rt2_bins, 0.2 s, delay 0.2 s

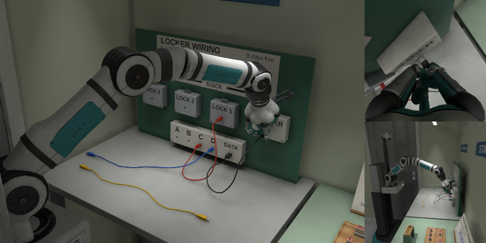R 794 -294 201, 48 -1 -88, -87 10 -48, 19, tips 0 20 120, -21 6 82, 13 9 143, -13 11 143, 11 13 100. Base. Camera -394 -711 788, 77 48 -41, 53 -85 1

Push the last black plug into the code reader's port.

0 130 128 127 128 128 128 247 128 128 128 128 128 128 128 128 128 128 128 128 128 128 128 128 128 128
